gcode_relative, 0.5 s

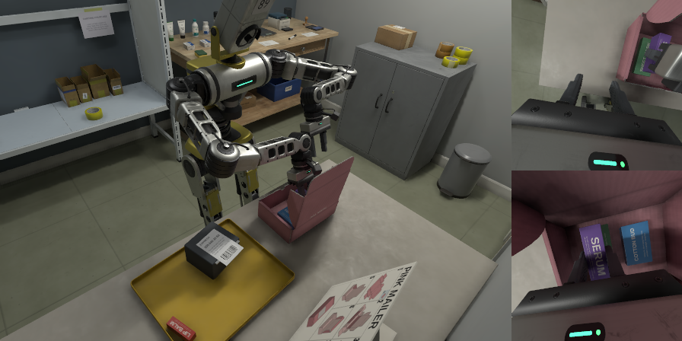R 458 -16 920, 37 -4 -93, -9 -100 0, 31. L 373 142 1002, 38 -4 -93, -9 -100 0, 50. Base. Camera 884 -741 1684, -54 57 -62, 70 71 4

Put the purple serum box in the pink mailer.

T1 G91 G1 X1.5 Y-0.1 Z-21.5 A0.0 B0.0 C-0.1 S47.6
